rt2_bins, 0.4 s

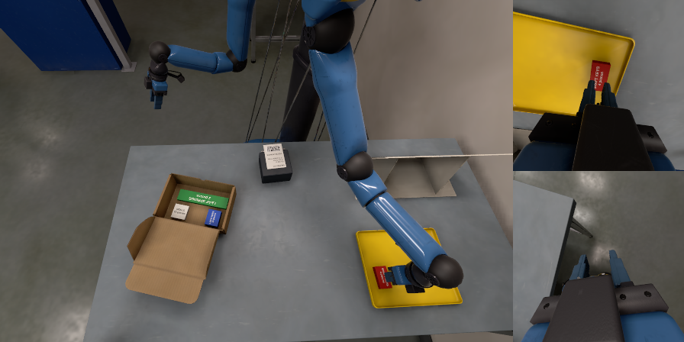R 505 -230 129, 41 0 -91, 0 -100 0, 40. L 84 787 76, 0 0 -100, 89 -45 0, 16. Base. Camera 497 605 894, -24 -39 -89, -87 49 2

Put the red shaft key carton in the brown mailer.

0 128 128 128 128 128 128 147 128 128 128 128 128 128 104 128 128 128
